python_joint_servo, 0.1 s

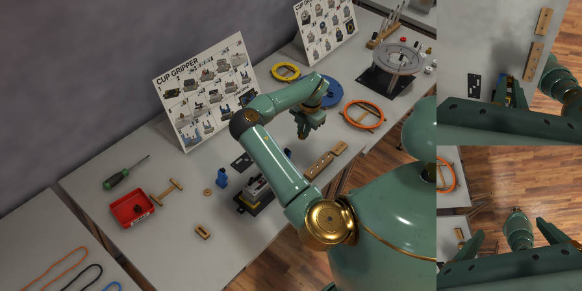R joints 143 84 -113 131 -119 130 -129, 330 -360 232, 0 0 -100, -77 -64 0, 110. L joints 113 23 -104 94 -107 97 -24, 500 85 153, 1 -1 -100, -88 -47 -1, 12. Torso joints 304. Base. Camera -325 598 1184, 62 -17 -76, -26 -97 0
right.servo_j([2.500, 1.465, -1.972, 2.286, -2.073, 2.261, -2.244])
right.gripper.move(0.110)
left.servo_j([1.968, 0.409, -1.813, 1.640, -1.872, 1.689, -0.412])
left.gripper.move(0.012)
torso.move(0.304)
base.move(0.000, 0.000, 0.000)

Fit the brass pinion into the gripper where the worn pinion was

right.servo_j([2.500, 1.464, -1.972, 2.288, -2.073, 2.262, -2.243])
left.servo_j([1.995, 0.583, -1.830, 1.833, -1.888, 1.690, -0.377])
left.gripper.move(0.000)
